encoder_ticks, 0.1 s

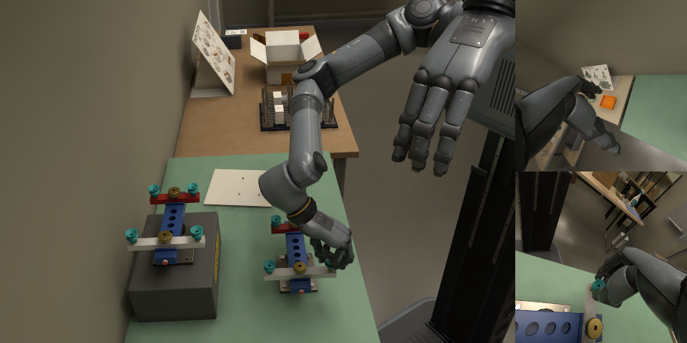R joints 53 36 -59 86 100 -79 -79, 498 -29 126, -1 1 -100, -63 78 1, 16, tips 16 29 124, 25 62 124, 6 60 124, -14 43 56. L joints 112 79 -77 89 -93 90 -129, 573 217 589, 0 0 -100, -95 -31 0, 96, tips 17 13 122, 29 -106 123, 6 -107 125, -18 -107 121. Torso joints 814. Base. Camera 982 519 875, -40 -71 -58, -85 52 -4
2646,2456,1376,3028,3183,1151,1149,16,16,29,124,25,62,124,6,60,124,-14,43,56,3322,2948,1177,3066,985,3077,583,96,17,13,122,29,-106,123,6,-107,125,-18,-107,121,814,0,0,2048

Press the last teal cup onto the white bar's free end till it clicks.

2641,2450,1373,3017,3178,1156,1139,1,17,51,117,24,53,121,6,49,119,-13,43,56,3321,2947,1177,3065,985,3076,582,96,17,13,122,29,-106,123,6,-107,125,-18,-107,121,814,0,0,2048
